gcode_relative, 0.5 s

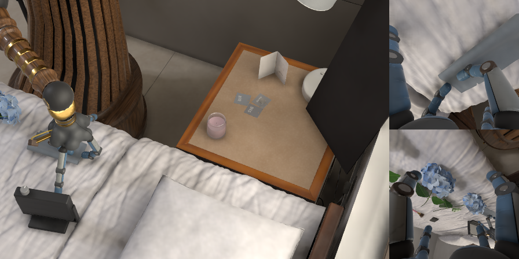R 439 -51 275, 38 20 -91, -4 98 20, 195, tips 0 -110 179, 109 0 179, 0 109 179, -109 0 179. L 516 440 84, 0 1 -100, 19 -98 -1, 26, tips 0 22 162, 146 0 158, 0 -23 163, -143 0 160. Camera 1216 1197 1507, -53 -27 -80, -43 90 -1

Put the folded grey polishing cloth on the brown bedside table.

T1 G91 G1 X-0.2 Y-0.3 Z0.1
T2 G91 G1 X0.3 Y-5.1 Z-1.5 A0.0 B0.0 C0.0 S17.7
T2 M100 (thumb) 0.0 -1.4 -1.2
T2 M100 (middle) -0.1 9.5 -0.6
T2 M100 (ring) 0.9 0.0 0.9
